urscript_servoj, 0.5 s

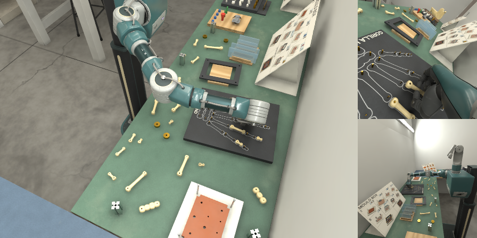R joints 77 40 -74 49 115 -90 -87, 615 -244 32, -5 1 -100, -10 100 1, 0, tips 18 35 106, 19 55 108, 7 44 68, -10 41 60, -22 41 55. Torso joints 655. Base. Camera 632 -919 877, -25 54 -80, 91 40 -1
servoj([1.3389, 0.6991, -1.2931, 0.8606, 2.0088, -1.5653, -1.5244])
rq_move(255)
set_thumb([0.018, 0.035, 0.106])
set_index([0.019, 0.055, 0.108])
set_middle([0.007, 0.044, 0.068])
set_ring([-0.010, 0.041, 0.060])
set_little([-0.022, 0.041, 0.055])
set_torso([0.655])
set_base([0.000, 0.000, 0.0000])

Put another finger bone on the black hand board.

servoj([1.3314, 0.6867, -1.2921, 0.8483, 2.0060, -1.5644, -1.5358])
set_thumb([0.018, 0.037, 0.106])
set_index([0.019, 0.053, 0.107])
set_little([-0.021, 0.041, 0.055])
set_base([0.000, 0.000, 0.0001])
